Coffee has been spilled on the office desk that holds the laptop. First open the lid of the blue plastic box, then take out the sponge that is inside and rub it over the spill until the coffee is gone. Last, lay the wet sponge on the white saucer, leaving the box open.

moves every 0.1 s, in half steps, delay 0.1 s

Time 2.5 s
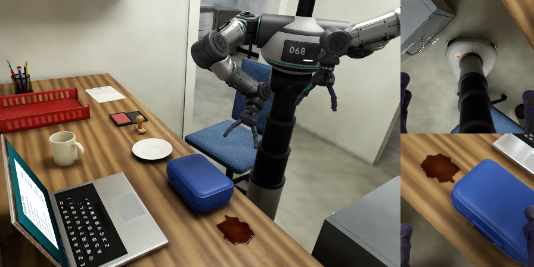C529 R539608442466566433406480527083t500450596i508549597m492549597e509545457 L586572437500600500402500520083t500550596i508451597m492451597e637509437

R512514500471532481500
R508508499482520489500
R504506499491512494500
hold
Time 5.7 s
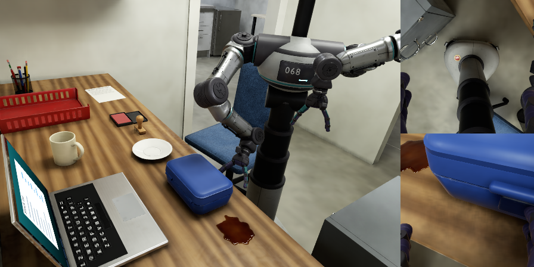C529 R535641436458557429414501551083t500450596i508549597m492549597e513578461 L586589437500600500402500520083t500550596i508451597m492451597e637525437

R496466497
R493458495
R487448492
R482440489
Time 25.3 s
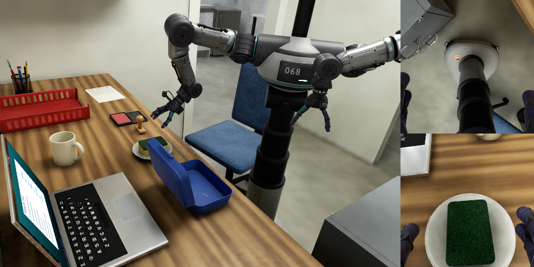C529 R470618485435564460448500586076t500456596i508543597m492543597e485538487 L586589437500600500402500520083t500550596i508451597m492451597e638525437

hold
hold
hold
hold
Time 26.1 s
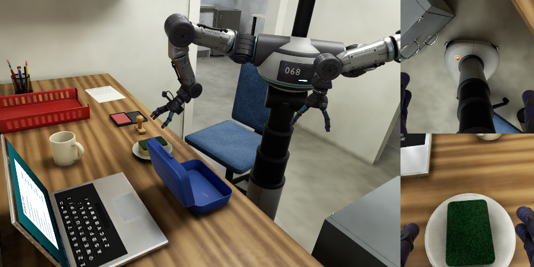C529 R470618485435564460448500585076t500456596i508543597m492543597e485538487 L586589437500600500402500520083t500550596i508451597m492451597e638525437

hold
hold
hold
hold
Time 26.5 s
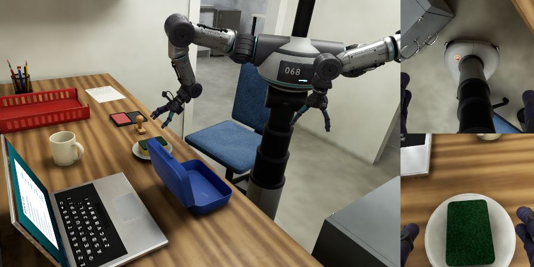C529 R470618485435564460448500585076t500456596i508543597m492543597e485538487 L586589437500600500402500520083t500550596i508451597m492451597e638525437

done
